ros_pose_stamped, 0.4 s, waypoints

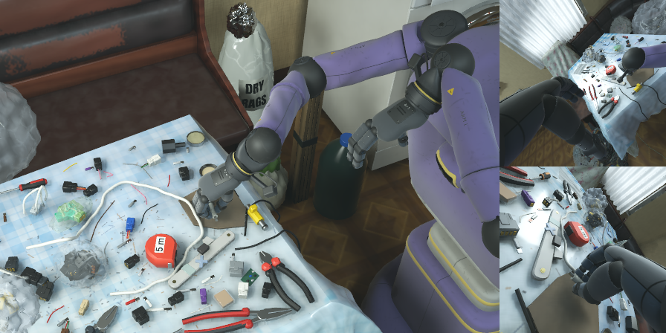R 698 -208 38, 1 -15 -99, 99 -11 3, 6, tips 17 29 105, 26 51 106, 7 51 106. L 468 3 328, 0 0 -100, -100 0 0, 83, tips 17 11 104, 26 -92 107, 7 -92 107. Camera 1133 733 1315, -33 -59 -74, -90 44 4
right_pose: {position: {x: 0.6975, y: -0.2081, z: 0.0376}, orientation: {x: 0.743, y: 0.666, z: -0.044, w: 0.059}}
right_gripper: {position: 0.0061}
right_thumb: {thumb_x: 0.0167, thumb_y: 0.0293, thumb_z: 0.1053}
right_index: {index_x: 0.0263, index_y: 0.0510, index_z: 0.1063}
right_middle: {middle_x: 0.0072, middle_y: 0.0510, middle_z: 0.1063}
left_pose: {position: {x: 0.4684, y: 0.0030, z: 0.3283}, orientation: {x: 0.707, y: -0.707, z: -0.002, w: 0.000}}
left_gripper: {position: 0.0826}
left_thumb: {thumb_x: 0.0168, thumb_y: 0.0108, thumb_z: 0.1042}
left_index: {index_x: 0.0263, index_y: -0.0918, index_z: 0.1066}
left_middle: {middle_x: 0.0072, middle_y: -0.0918, middle_z: 0.1066}

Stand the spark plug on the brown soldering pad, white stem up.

right_pose: {position: {x: 0.6884, y: -0.2207, z: 0.0715}, orientation: {x: 0.783, y: 0.604, z: 0.145, w: -0.030}}
right_gripper: {position: 0.0000}
right_thumb: {thumb_x: 0.0195, thumb_y: 0.0501, thumb_z: 0.0969}
right_index: {index_x: 0.0263, index_y: 0.0375, index_z: 0.0994}
right_middle: {middle_x: 0.0072, middle_y: 0.0435, middle_z: 0.1034}
left_pose: {position: {x: 0.4683, y: 0.0032, z: 0.3283}, orientation: {x: 0.707, y: -0.707, z: -0.001, w: 0.000}}
